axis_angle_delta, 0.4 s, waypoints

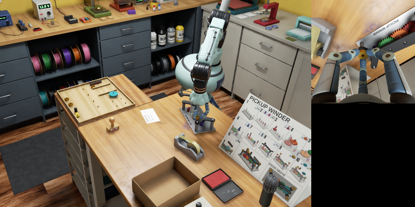R 112 -609 903, 0 1 -100, 29 96 1, 20, tips 0 -19 146, 15 9 146, -16 9 146. Base. Camera 527 -1807 1824, -40 73 -56, 88 48 1

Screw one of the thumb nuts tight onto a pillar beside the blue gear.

position: 0.2 0.0 -0.3; rotation: 0.64 -0.38 -0.67 0.3; gripper: 0.5; thumb: 0.0 0.6 -0.2; index: -0.9 -0.5 -0.4; middle: 0.8 -0.5 -0.4
base: 0.0 0.0 0.0
